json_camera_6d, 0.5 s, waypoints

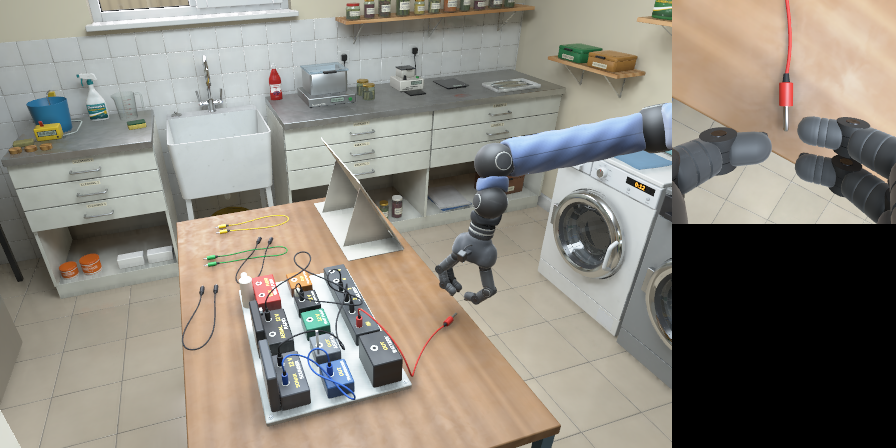R 321 184 1261, -16 89 43, -70 -40 59, 18, tips 0 -21 159, 15 19 160, -15 20 160. Base. Camera 871, -3 -87 -50
{"arm": {"position": [0.321, 0.184, 1.261], "rotation": [-0.693, 0.208, -0.690, -0.704, -0.402, 0.586], "gripper": 0.018, "thumb": [0.000, -0.021, 0.159], "index": [0.015, 0.019, 0.160], "middle": [-0.015, 0.020, 0.160]}, "base": [0.000, 0.000, 0.000]}

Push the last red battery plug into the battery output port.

{"arm": {"position": [0.311, 0.202, 1.260], "rotation": [-0.697, 0.256, -0.670, -0.710, -0.380, 0.593], "gripper": 0.025, "thumb": [0.000, -0.025, 0.159], "index": [0.015, 0.023, 0.160], "middle": [-0.015, 0.024, 0.160]}, "base": [0.000, 0.000, 0.001]}
